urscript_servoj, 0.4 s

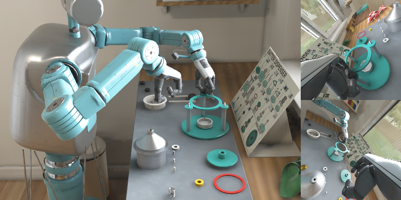R joints 122 78 -79 120 105 -76 5, 450 -291 273, 0 0 -100, 77 64 0, 13, tips 17 27 106, 17 67 108, 6 43 74. L joints 92 29 -72 88 78 -66 2, 599 61 127, 0 1 -100, -58 81 1, 11, tips 19 -28 107, 18 -64 108, 6 -43 69. Torso joints 199. Base. Camera 437 -1473 865, -3 89 -45, 100 2 -3
servoj([2.1220, 1.3694, -1.3716, 2.0874, 1.8401, -1.3337, 0.0924]) # right
rq_move(219) # right
set_thumb([0.017, 0.027, 0.106]) # right
set_index([0.017, 0.067, 0.108]) # right
set_middle([0.006, 0.043, 0.074]) # right
servoj([1.6010, 0.5106, -1.2512, 1.5345, 1.3640, -1.1437, 0.0308]) # left
rq_move(227) # left
set_thumb([0.019, -0.028, 0.107]) # left
set_index([0.018, -0.064, 0.108]) # left
set_middle([0.006, -0.043, 0.069]) # left
set_torso([0.199])
set_base([0.000, 0.000, 0.0000])

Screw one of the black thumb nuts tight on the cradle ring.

servoj([2.1217, 1.3697, -1.3718, 2.0867, 1.8399, -1.3336, 0.0915]) # right
set_middle([0.006, 0.044, 0.074]) # right
servoj([1.5943, 0.4994, -1.2354, 1.4928, 1.4218, -1.1475, -0.0847]) # left
rq_move(255) # left
set_thumb([0.020, -0.048, 0.098]) # left
set_index([0.021, -0.049, 0.100]) # left
set_middle([0.006, -0.043, 0.067]) # left
